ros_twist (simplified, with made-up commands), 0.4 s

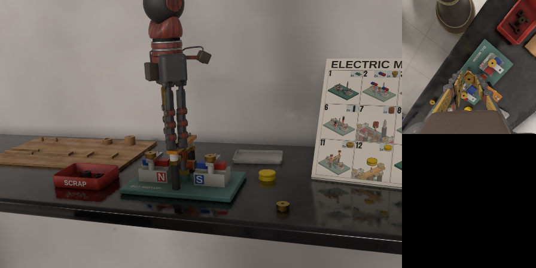R 387 -469 133, 0 0 -100, 91 42 0, 33. Camera -516 -565 376, 97 4 -26, 3 -100 -5

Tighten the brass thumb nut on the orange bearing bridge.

twist: {linear: {x: 0.000, y: 0.001, z: -0.002}, angular: {x: 0.00, y: 0.00, z: -0.10}}
gripper: {position: 0.020}
